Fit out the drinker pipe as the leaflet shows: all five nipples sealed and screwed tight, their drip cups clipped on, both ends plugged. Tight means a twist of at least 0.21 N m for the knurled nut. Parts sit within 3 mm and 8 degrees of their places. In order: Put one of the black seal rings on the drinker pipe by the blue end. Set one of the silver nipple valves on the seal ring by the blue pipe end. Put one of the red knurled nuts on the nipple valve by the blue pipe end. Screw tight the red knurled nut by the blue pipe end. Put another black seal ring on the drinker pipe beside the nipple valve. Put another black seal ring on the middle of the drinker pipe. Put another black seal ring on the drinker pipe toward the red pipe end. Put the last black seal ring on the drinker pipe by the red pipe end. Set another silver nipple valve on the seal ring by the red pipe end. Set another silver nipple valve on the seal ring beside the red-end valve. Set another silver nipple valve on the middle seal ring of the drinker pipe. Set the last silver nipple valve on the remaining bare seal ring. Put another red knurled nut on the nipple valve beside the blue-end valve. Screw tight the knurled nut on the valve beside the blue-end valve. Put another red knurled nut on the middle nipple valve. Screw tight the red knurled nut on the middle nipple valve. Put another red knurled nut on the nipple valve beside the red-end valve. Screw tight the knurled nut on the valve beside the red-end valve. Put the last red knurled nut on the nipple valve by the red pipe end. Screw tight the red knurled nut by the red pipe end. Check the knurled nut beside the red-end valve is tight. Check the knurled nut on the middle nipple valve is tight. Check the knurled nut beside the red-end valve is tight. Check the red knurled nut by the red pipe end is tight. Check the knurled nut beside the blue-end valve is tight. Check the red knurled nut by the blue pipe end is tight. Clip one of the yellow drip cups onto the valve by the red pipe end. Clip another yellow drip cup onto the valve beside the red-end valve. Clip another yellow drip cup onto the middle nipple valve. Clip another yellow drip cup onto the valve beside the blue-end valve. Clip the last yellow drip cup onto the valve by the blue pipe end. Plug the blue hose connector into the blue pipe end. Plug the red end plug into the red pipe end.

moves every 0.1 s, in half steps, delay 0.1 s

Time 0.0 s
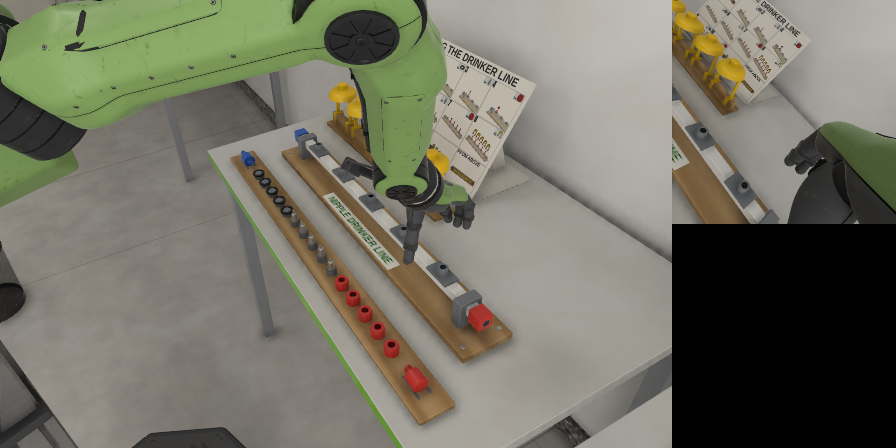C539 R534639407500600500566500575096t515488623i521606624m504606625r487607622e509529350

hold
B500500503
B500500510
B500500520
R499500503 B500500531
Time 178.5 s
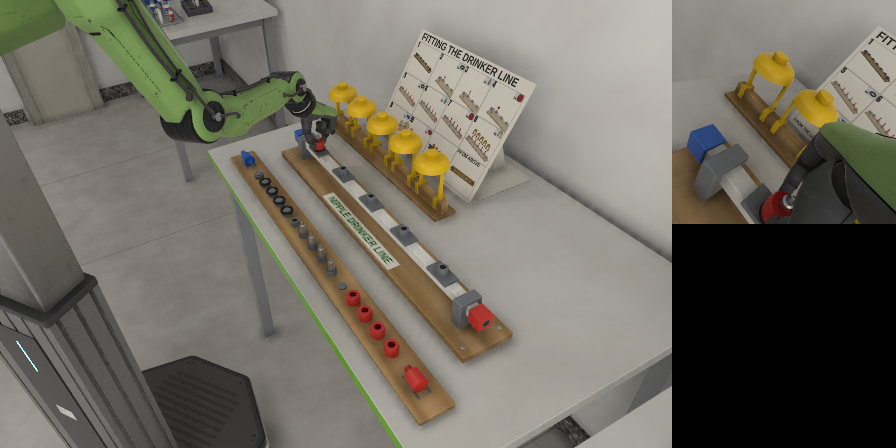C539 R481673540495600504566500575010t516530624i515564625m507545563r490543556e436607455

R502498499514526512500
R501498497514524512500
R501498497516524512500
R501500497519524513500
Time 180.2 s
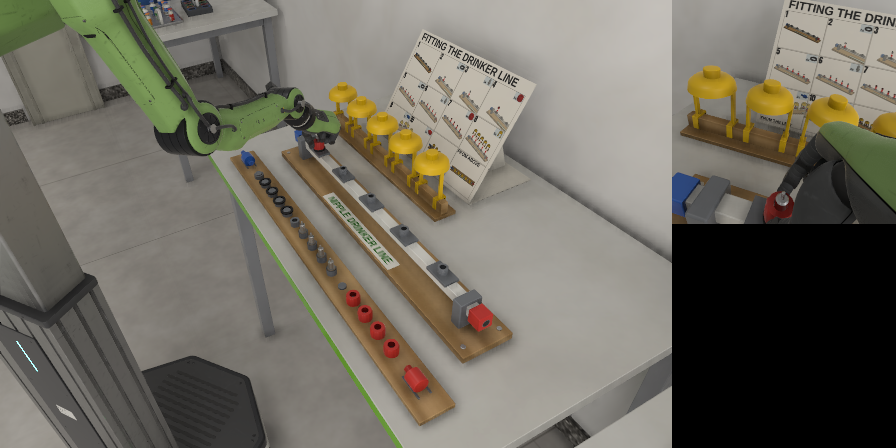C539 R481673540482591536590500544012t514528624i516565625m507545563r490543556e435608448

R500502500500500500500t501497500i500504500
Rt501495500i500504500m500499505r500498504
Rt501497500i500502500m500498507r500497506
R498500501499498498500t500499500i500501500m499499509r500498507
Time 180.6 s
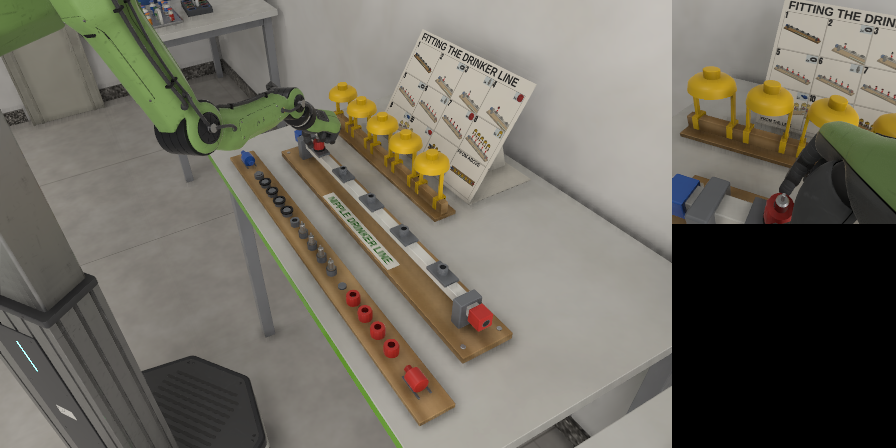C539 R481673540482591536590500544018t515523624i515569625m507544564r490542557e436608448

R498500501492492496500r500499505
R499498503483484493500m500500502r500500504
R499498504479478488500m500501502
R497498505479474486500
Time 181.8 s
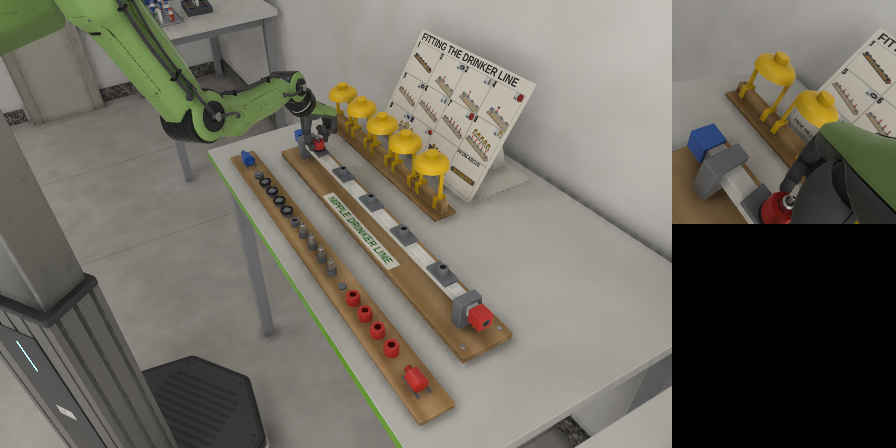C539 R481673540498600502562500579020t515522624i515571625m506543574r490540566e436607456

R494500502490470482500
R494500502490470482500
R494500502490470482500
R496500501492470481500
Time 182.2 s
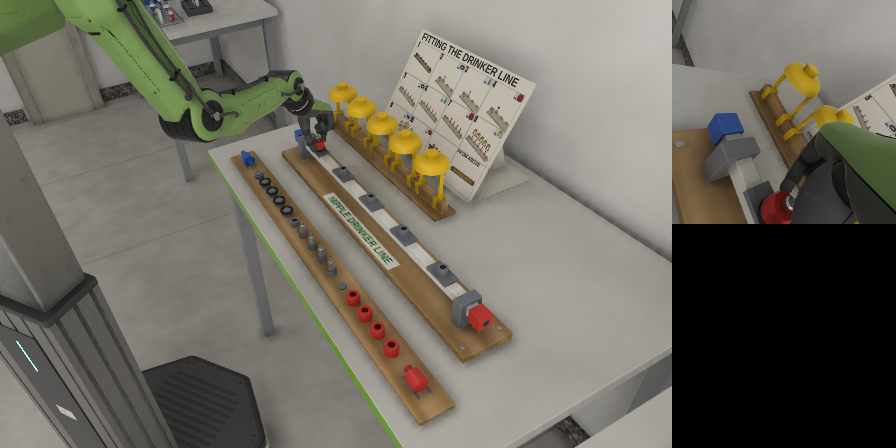C539 R481673540511599495543500590020t515522624i515571625m506543574r490540566e435607457

R496502499494470481500
R495502497494470479500
R496500499495470478500
R496500499497472478500
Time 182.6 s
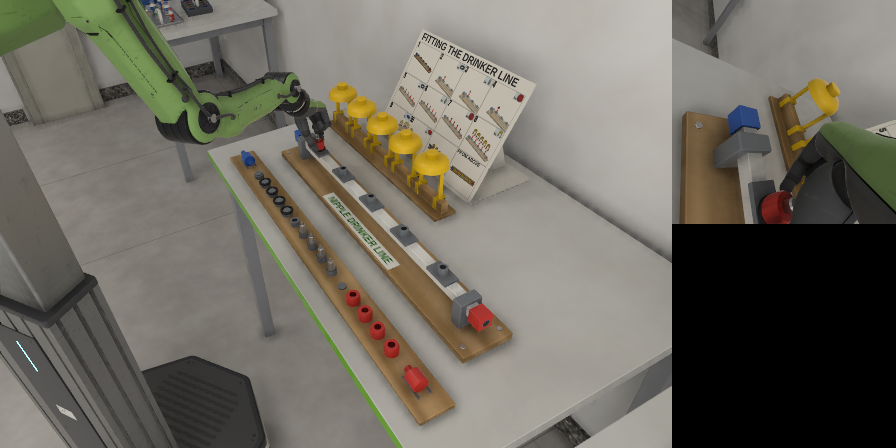C539 R481673540526596493523500597020t515522624i515571625m506543574r490540566e434607456

R496500499497472478500
R495502497497474478500
R496502499499476477500
R496502499500480481500
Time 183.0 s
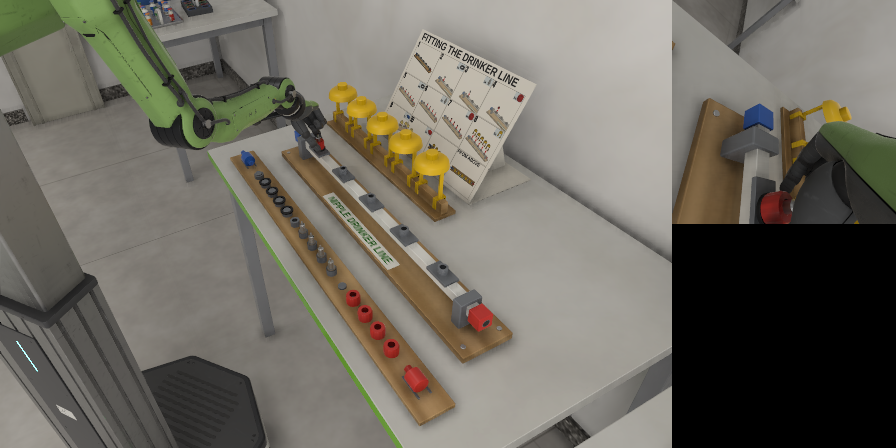C539 R481672540542591498503501600020t515522624i515571625m506543574r490540566e432608453

R497502499500488487500
hold
hold
Rt500504500i500496500
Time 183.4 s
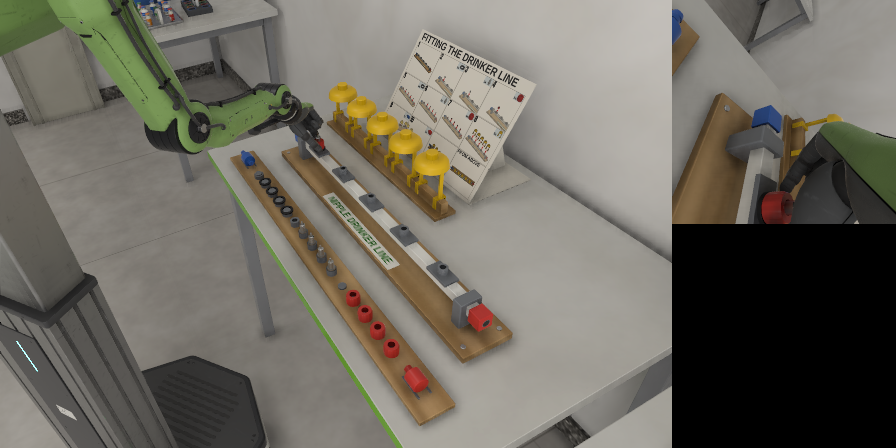C539 R481673540550586503493501600020t515522624i515571625m506543574r490540566e430609452

Rt500505500
Rt500505500i500495500
Rt500504500i500495500
Rt500504500i500499500
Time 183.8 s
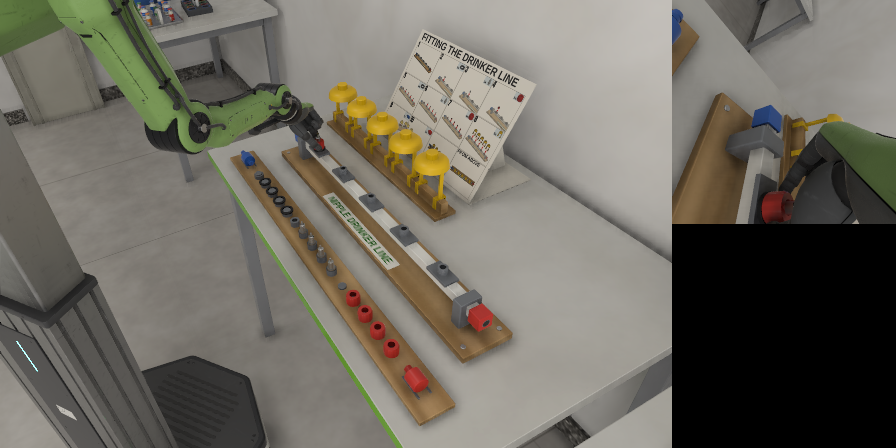C539 R481673540550586503493501600014t515527624i515568625m506543574r490540566e430609452

Rt500507498i501492498
Rt502522493i504477492m500500498r500500498
Rt504535484i507464483m500500497r500500497
R498500501501502502500t504538482i507461480m500500497r500500497
R498498501500506506500t504539481m500500497r500500497
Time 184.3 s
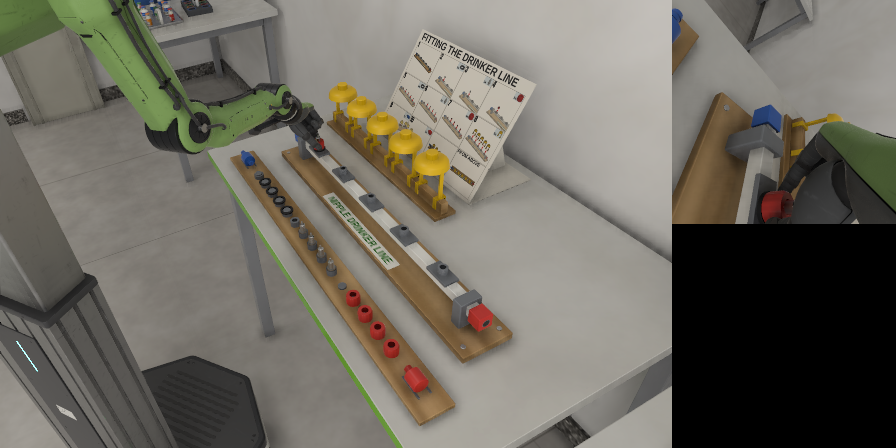C539 R481673540550586503493501600010t516530624i516565625m506543572r490540564e430609452

R501498502500512513500m500500497r500500497
R501498502499518517500m500500497r500500497
R503496501500522521500m500500497r500501497
R503498503502524520500
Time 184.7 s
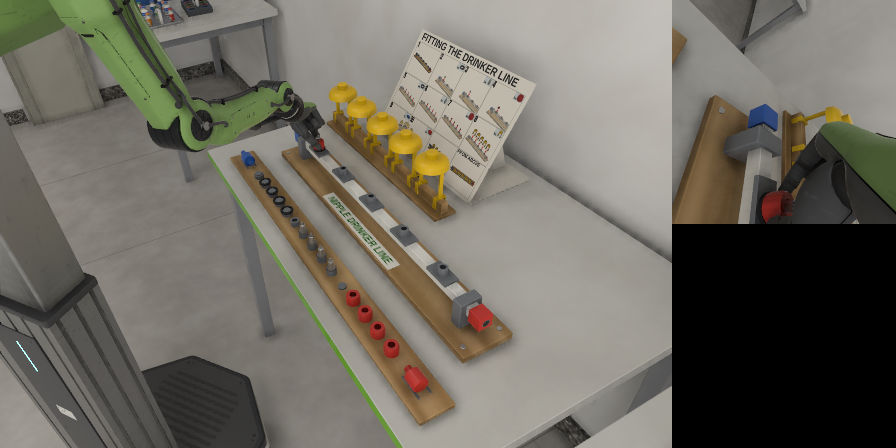C539 R481673540543590499501500600009t514530624i516565625m506544568r490540560e431608453

R505496503502526520500t507538481m500500497r500501497
R504496501502526520500
R504498501504526520500
R504498501505526517500t509539481m500501498r500501499
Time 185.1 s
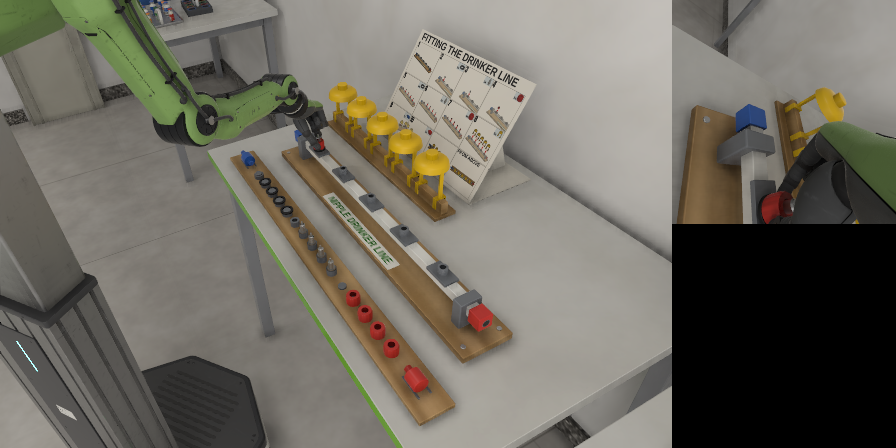C539 R481673540529595494519500598009t513530624i516564625m507544565r490542557e433607455

R504498501505526517500
R504498501505526517500
R504498501505526517500
R503498501507526517500
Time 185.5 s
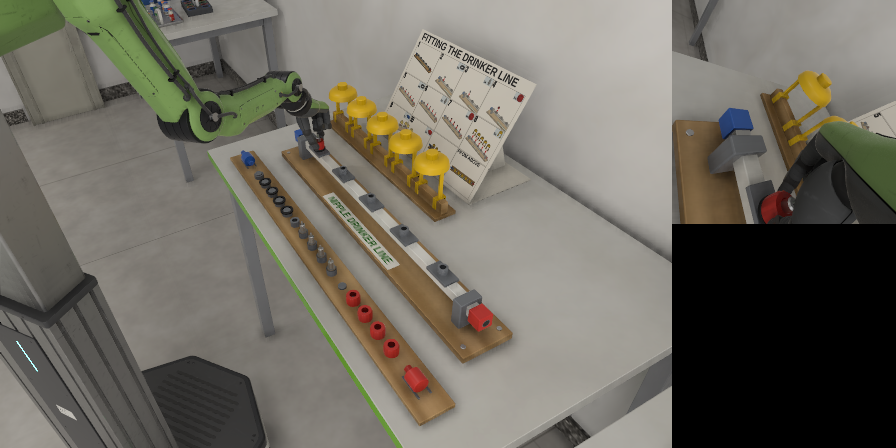C539 R481673540516599494537500593010t514530624i516564625m507545563r490543556e435607456

R502498499509526516500
R502498499509526516500
R502498499509526516500
R502498499511526515500
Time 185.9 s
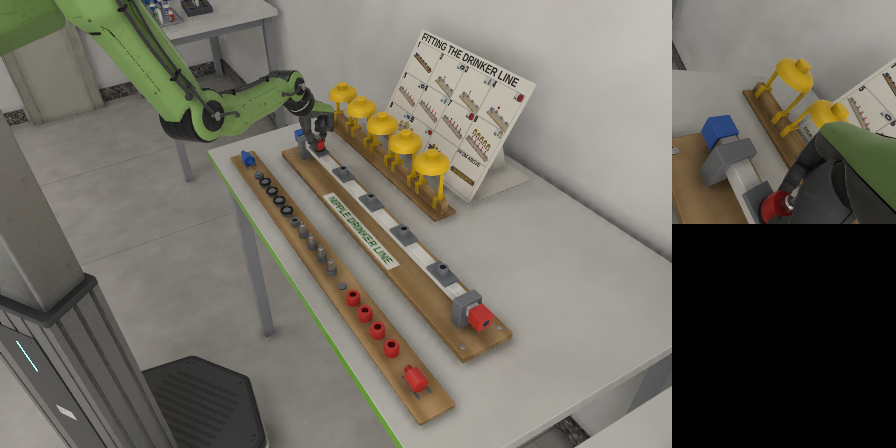C539 R481673540504600498553500585009t514530624i516564625m507545563r490543556e436607456

R502498499510526514500
R502498499512526513500
R502500499513526515500
R501500497514526512500
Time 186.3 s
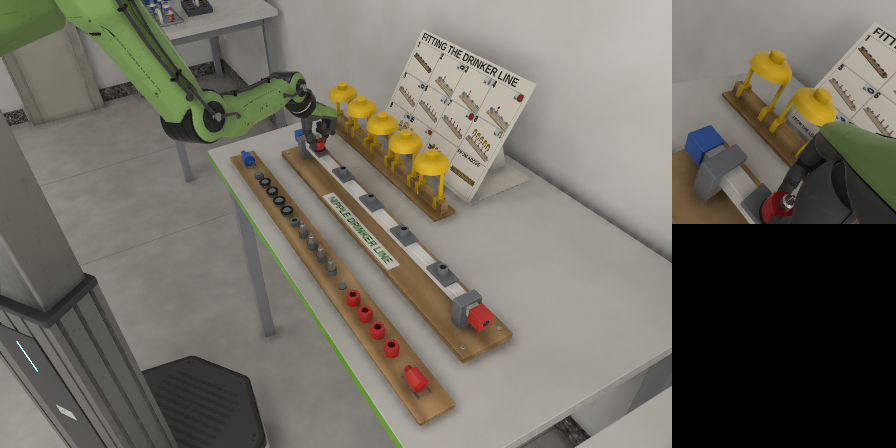C539 R481673540493600505568500573010t514530624i516564625m507545563r490543556e436607455

R501500497514526512500
R501500497516524512500
R501500497516524512500t509539480i507463481r500501500
R501500497519524513500
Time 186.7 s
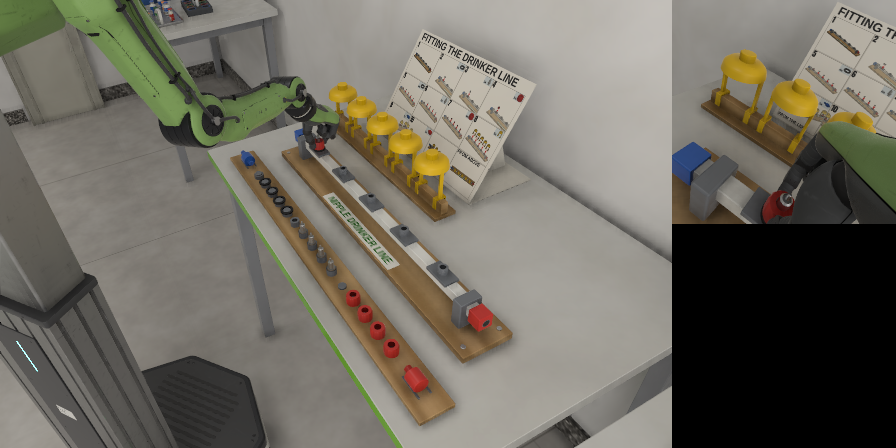C539 R481673540486597518580500560009t514530624i516564625m507545563r490543556e436607452

R501500497518522511500
R501498497518518509500
R501498497515514508500
R500498500510510505500
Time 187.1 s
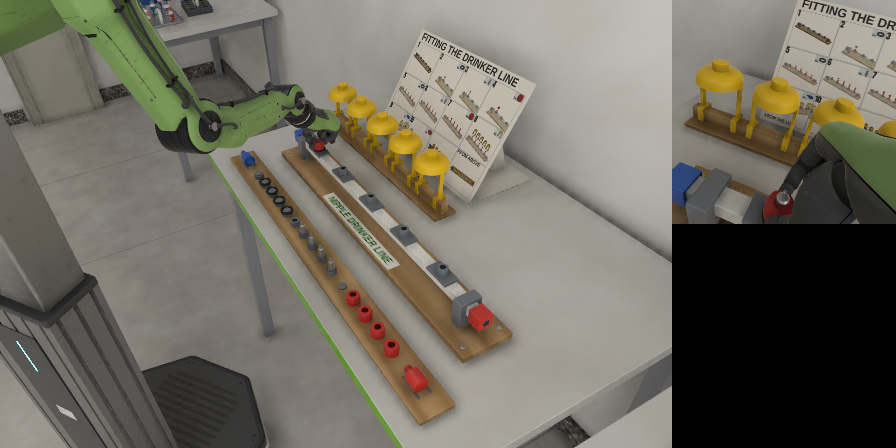C539 R481673539483593532588500547009t516530624i515564625m507545563r490543556e436608449

R500498500
hold
hold
Rt503521493i503480493
Rt499500500i500499500
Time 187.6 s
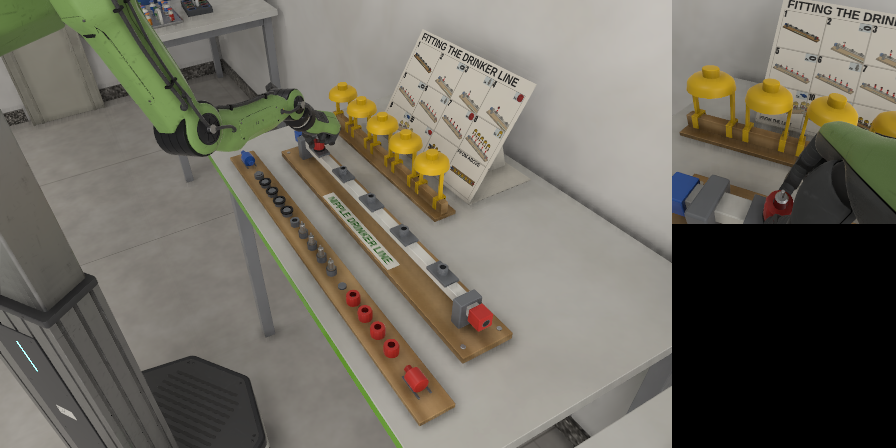C539 R481673539482591537590500543010t516530624i515564625m507545563r490543556e435609448

Rt500499500i500501500
Rt500498500i500503500
Rt501498499i500504500
Rt500494499i500506500m500499503r500499502
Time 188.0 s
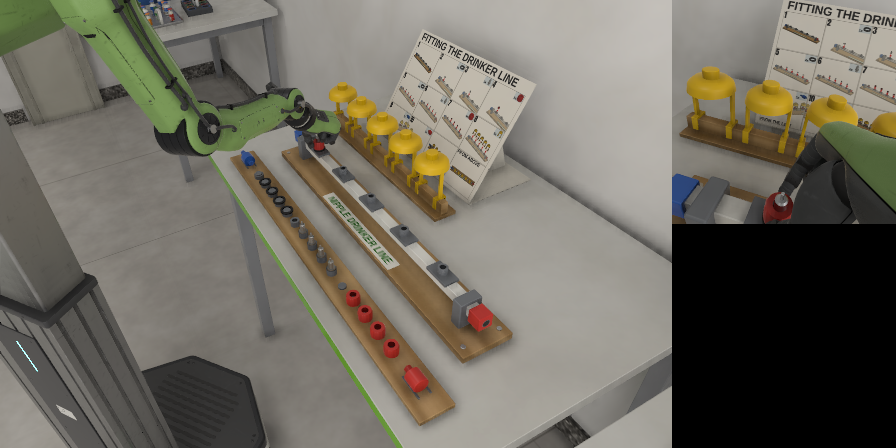C539 R481672540482591537590500543015t516526625i515567625m507545563r490543556e435608448

Rt500495500i500503500m500500506r500499505
Rt499498500m500499507r500499505
R498502501495494497500m500500506r500499505
R499500503487486493500m500500502r500499504
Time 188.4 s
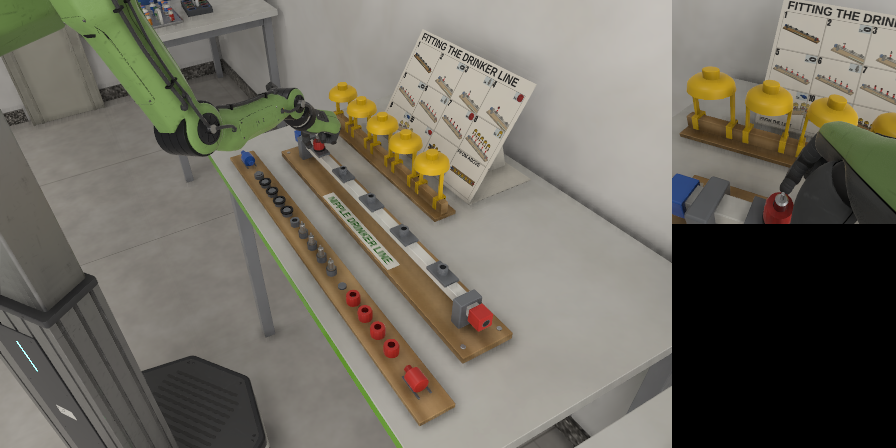C539 R481673539482591537590500544021t515522624i515571625m507543570r490542561e435608448

R497498505482480489500m500500502r500498504
R498498507479476488500m500500502
R497500505479474488500
R497498505479472486500m500500502r500500501
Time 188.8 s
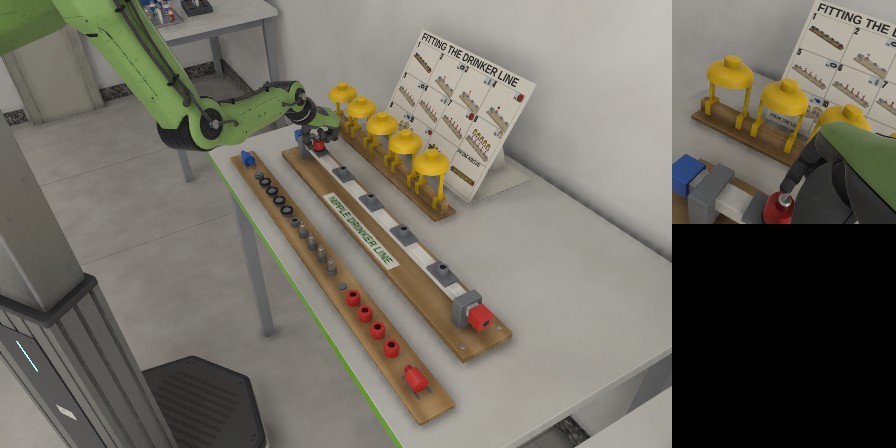C539 R481673540485596522583500556020t515522624i515571625m507543572r490540565e436608451

R497498505481472485500
R497498505483472484500
R496500501485472484500
R497500503485470484500
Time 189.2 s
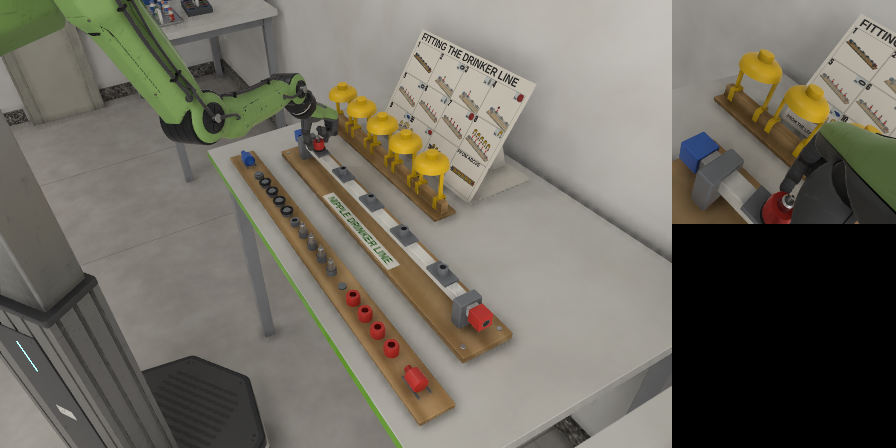C539 R481673540493599507570500572020t515522624i515571625m507543574r490540566e436607455

R497500503486470483500
R497500503488470483500
R496500501488470483500
R494498502490470482500
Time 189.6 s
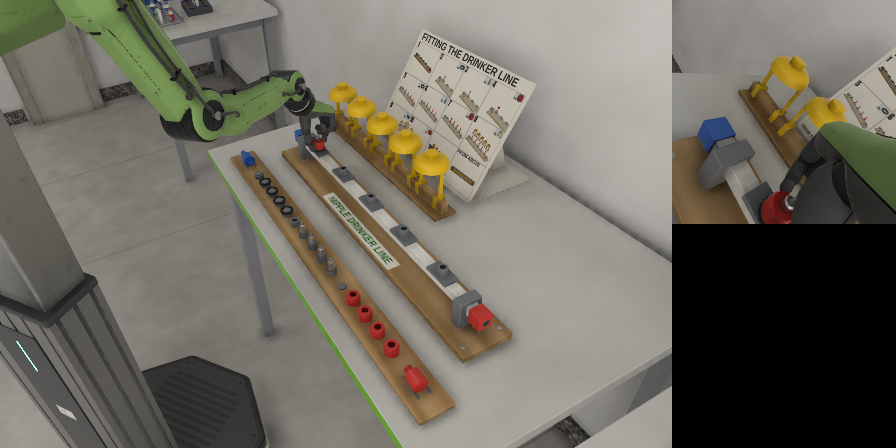C539 R481673540504600497553500585020t515522624i515571625m507543574r490540566e436606456

R494500500490470482500
R496502499492470481500
R496502501494470481500
R496500499494470481500
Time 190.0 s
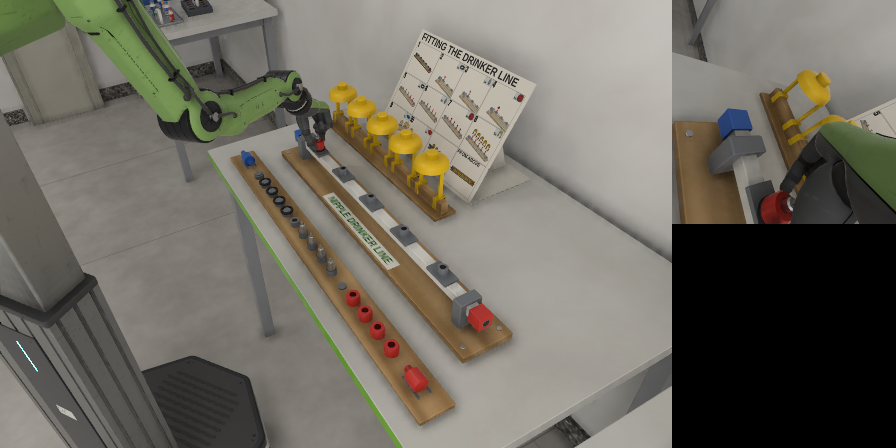C539 R481673540518598493533500594020t515522624i515571625m507543574r490540566e435607456

R496500499494472479500
R496502499495472478500
R496502499497472478500
R495502497499472477500
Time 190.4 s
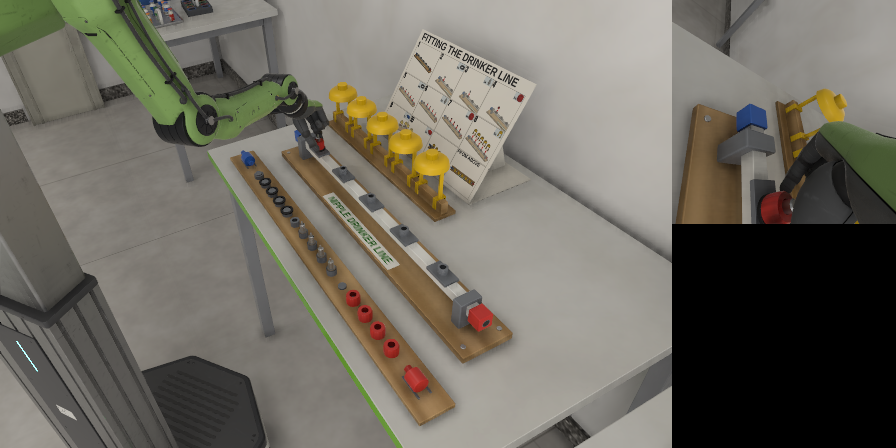C539 R481673540534594495513500599020t515522624i515571625m507543574r490540566e433608455

R495502497499474477500
R496502499500476479500
R497502499499484484500
R497502499500492492500
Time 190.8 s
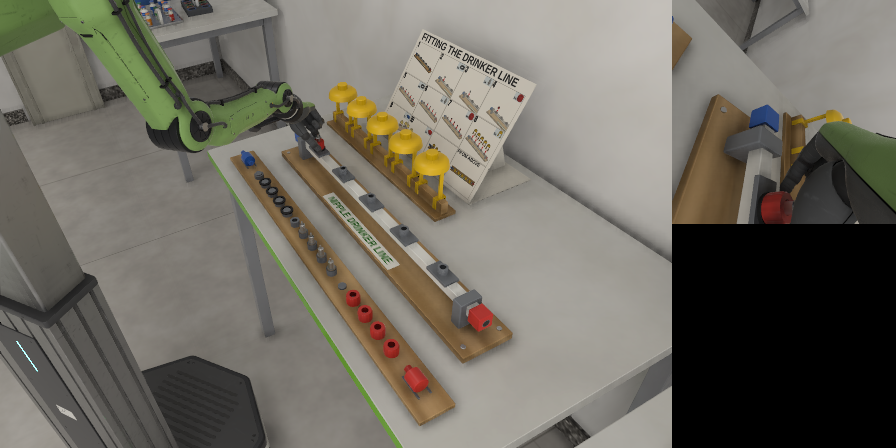C539 R481673540549587502495501600020t515522624i515571625m507543574r490540566e431609452

hold
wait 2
Rt500504500i500496500
hold
Ri500496500
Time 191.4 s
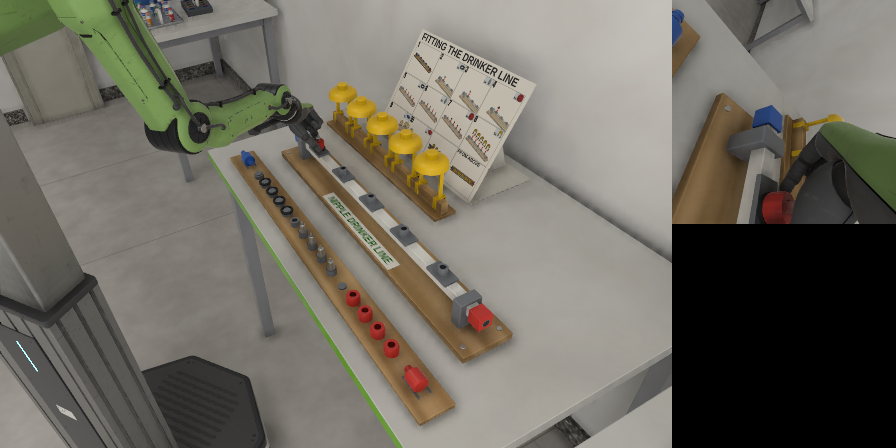C539 R481673540550586503493501600019t515523624i515570625m507543574r490540566e430609452

Rt500503500i500501500
Rt500503500i500501500
hold
R500500500501504504500t500506499i501492499
R503500501501510510500t502521493i503477493m500500497r500500497
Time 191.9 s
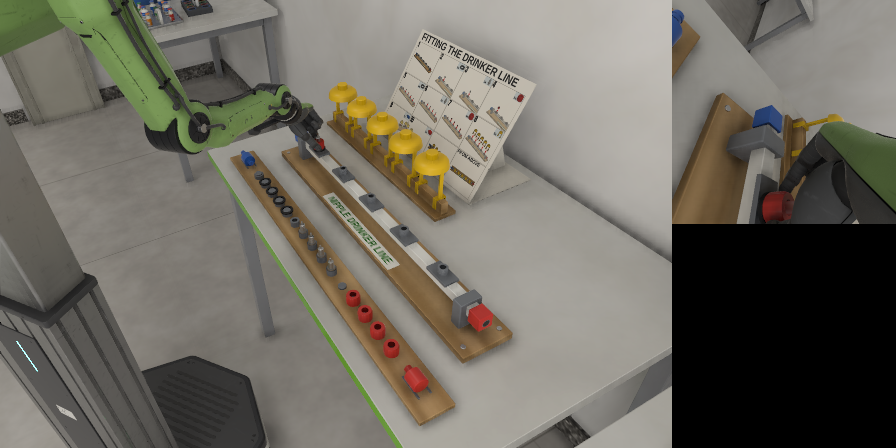C539 R481673540550587503493501600014t515527624i515569625m507543574r490540566e430609452

R505498503500516515500t504535485i506464484
R505498503500520519500t505537482i507463481m500500497r500500497
R505498503500524521500t505538482i507462481m500500497r500500497
R504496501503526522500t504535484i506465484m500500497
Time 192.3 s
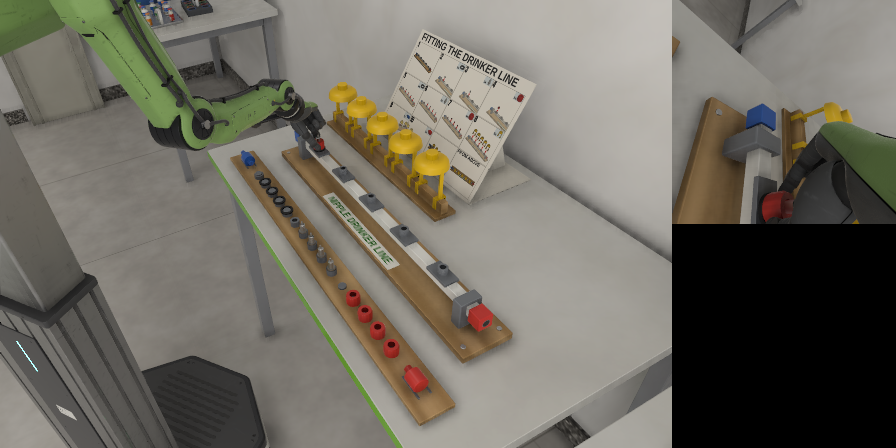C539 R481673540540592498505500600010t515530624i515565625m507543571r490540563e432608453

R504496501502526520500t503528489i505472489m500500497r500500497
R503496501504526520500t502520493i503480493m500500497r500501497
R504496501503526518500t503523492i504476492m500500497
R504496501505526517500t504527489i505472489m500500497r500501497
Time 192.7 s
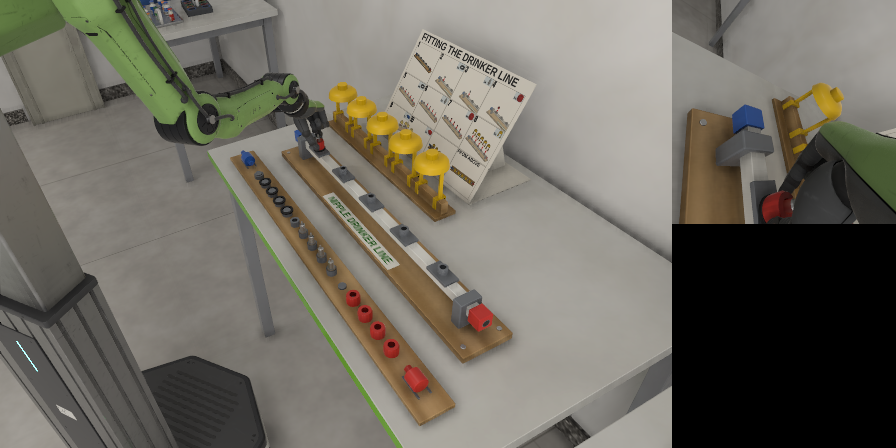C539 R481673540526596494524500597010t514529624i515566625m507543567r490541559e433607455

R504498501505526517500t506532487i506469487m500500497
R504498501505526517500t506536484i506466484m500501498r500501498
R504498501507526517500t507539481i506463481
R506498498507528517500t508539481m500501499r500502499
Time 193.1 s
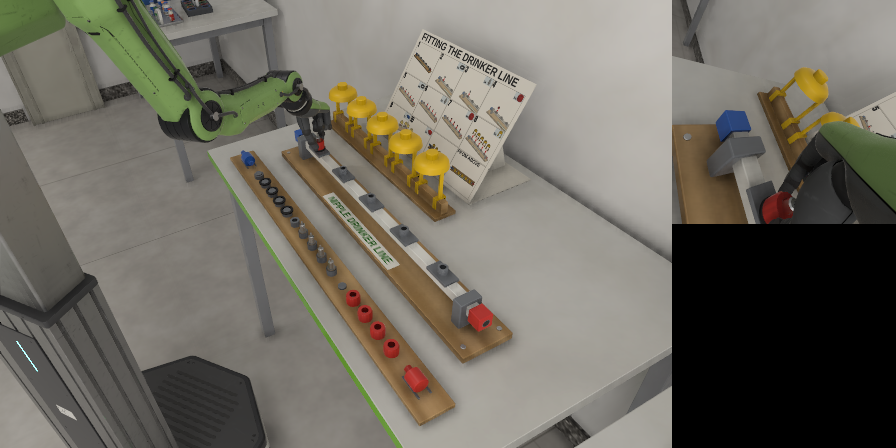C539 R481673540512599494541501591010t512529624i515565625m507544563r490542556e435607457

R506498498509528516500t510539481
R506498498509526514500
R505498496510526514500
R505498496511528515500
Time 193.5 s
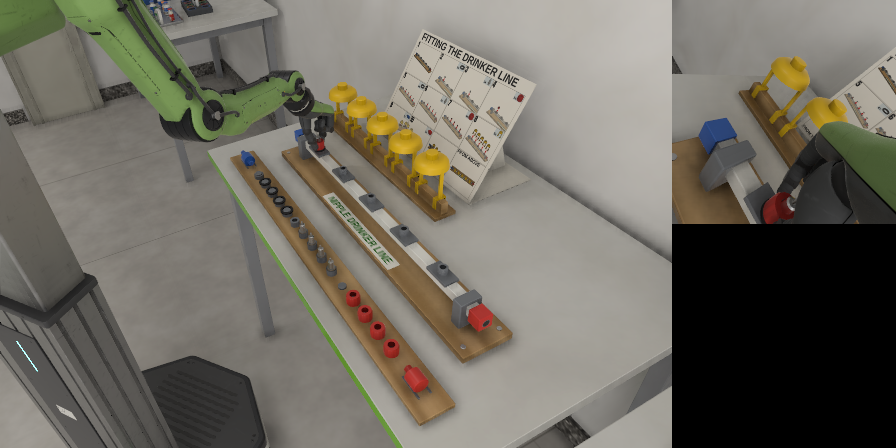C539 R481673540501600499557500582010t510529624i516564625m507545562r490544555e436606456

R505498494511528515500t514539481
R506498494512528513500
R506500494512526513500
R508500491512526513500
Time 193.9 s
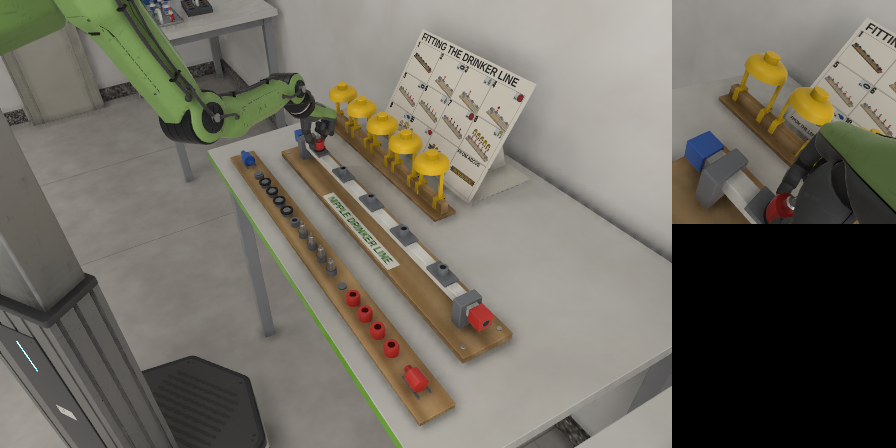C539 R480673540491599509571500570009t513530624i517564625m507545562r490544555e436607455

R508498491514526512500
R510500491516526512500
R509500489518526511500
R509500489518524511500t513538481i506465482
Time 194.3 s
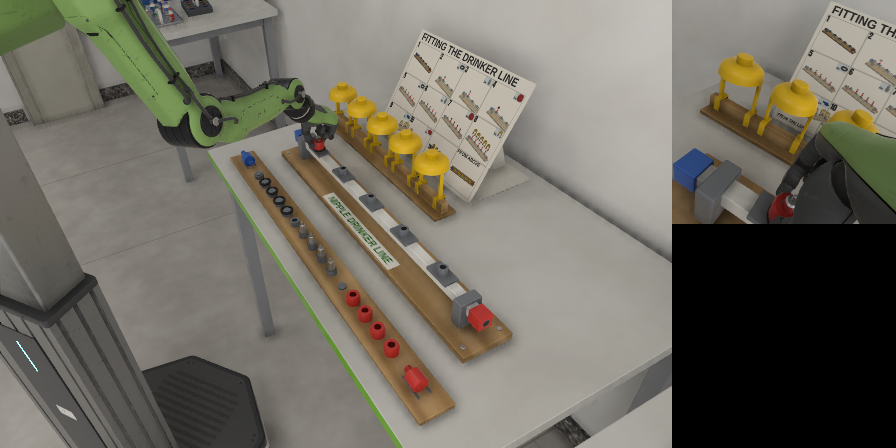C539 R480673541485596521582500557009t512531623i517563625m507545562r490544555e436607453

R509500489518522511500
R509500489516518510500
R509498489511514507500
R509498489
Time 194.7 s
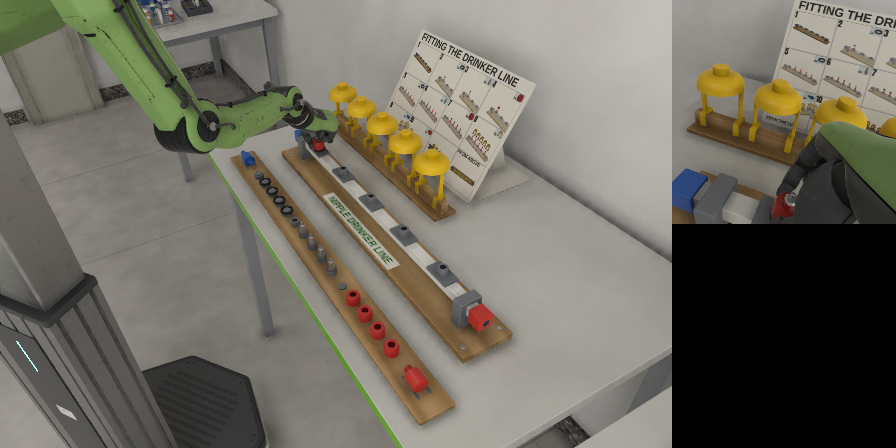C539 R480673541482592535589500545008t512531623i516563625m507545562r490544555e435608449

hold
hold
Rt508520493i502481493
Rt500499500i500499500
Rt500499500i500501500
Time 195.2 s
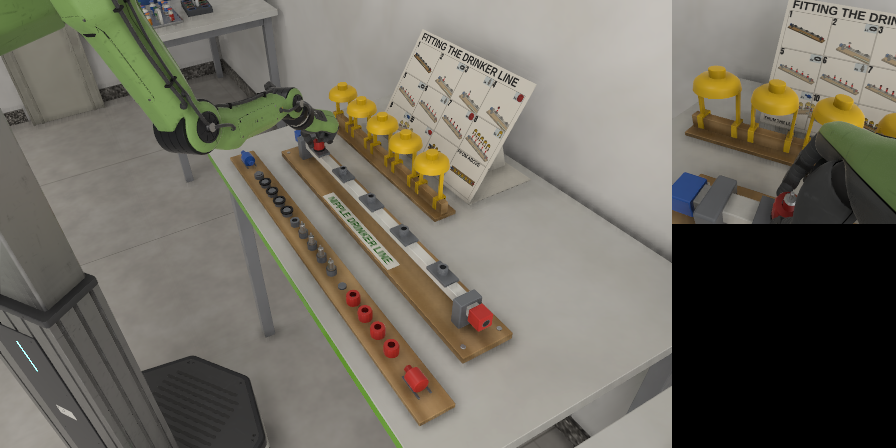C539 R480673541481591536590501544009t512530623i516564625m507545562r490544555e435608449

Rt500498500i500502500
Rt499498499i500503499
Rt500493500i500508500m500499503r500499503
Rt502491500i499508500m500499507r500497506
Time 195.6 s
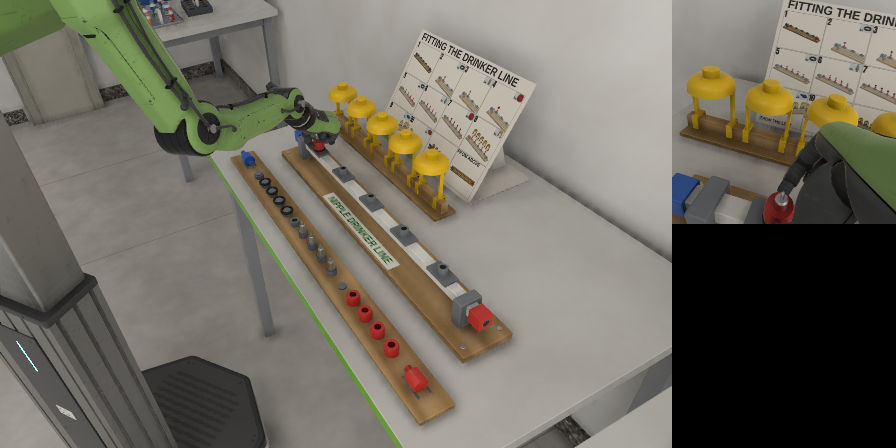C539 R481673539482591536590501543015t512526623i516568625m507545563r490544555e435608448

Rt502494501i499505500m500498507r500497506
R498500501t502498501m499500506r500498506
R499500498m499500505r500500505
hold
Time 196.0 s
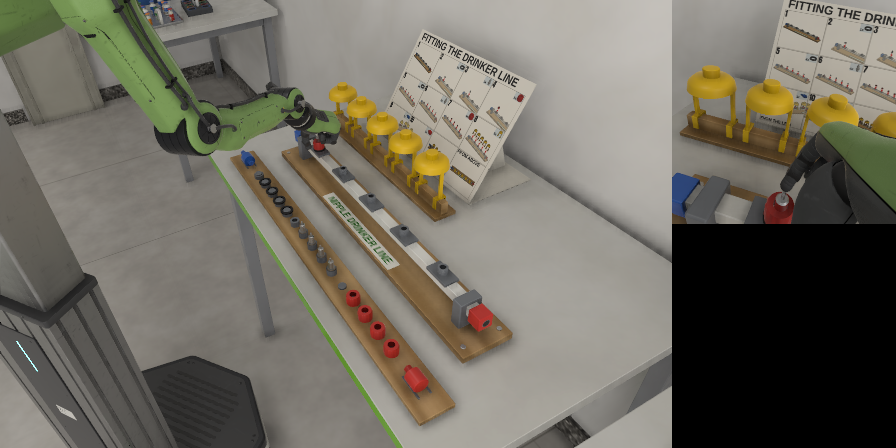C539 R481673540482591536590501543025t514519624i515574625m506543571r490540563e435608448

Rr500500502
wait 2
R499490503m500500501
R499476503
R499460503499498498500
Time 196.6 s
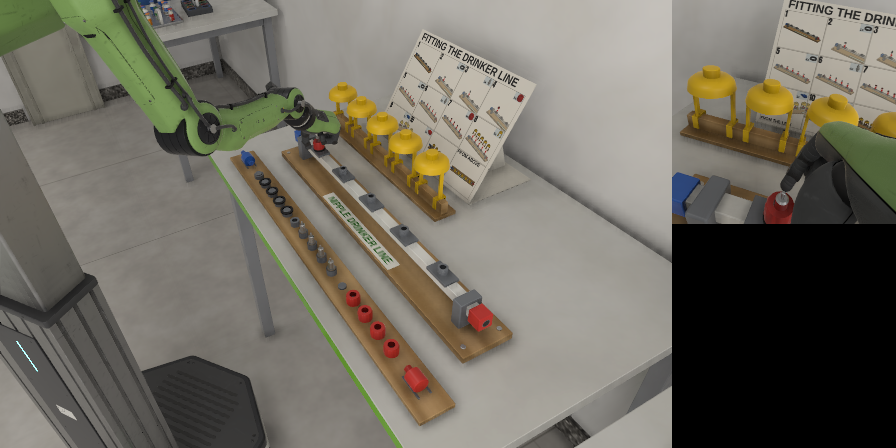C539 R481672540482591536590501543025t515519625i515574625m506543574r490540566e435608448

R496452501496496495500
R484452496493488492500
R470458490493482490500
R456476486494476487500
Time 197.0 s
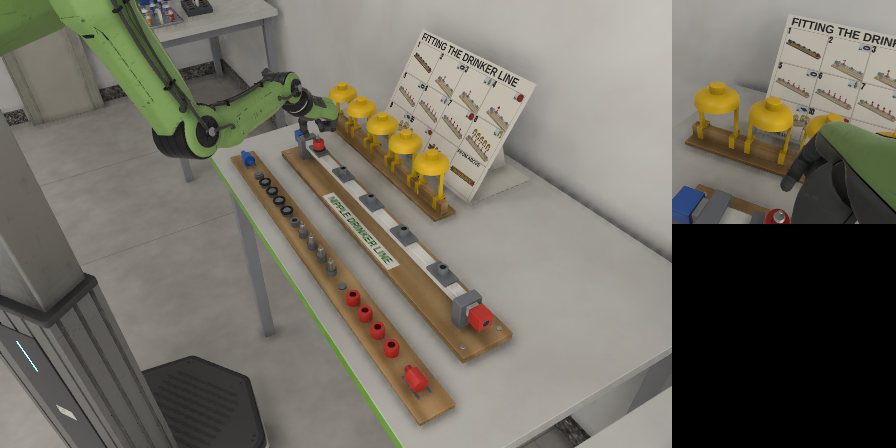C539 R480663539483593533588499547025t515519625i515574625m506543574r490540566e435609446

R449492482493472485500
R444506480491470486500
R444508482490470486500
R445510484490472486500
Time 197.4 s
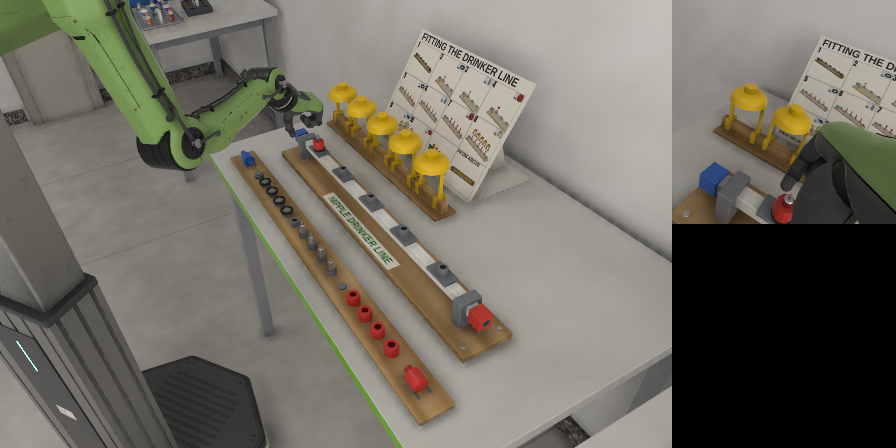C539 R471661535488596526578493562025t515519625i515574625m506543574r490540566e429611440

R445510484488472489500
R443510484488472489500
R443508484488470489500
R442510480486470490500
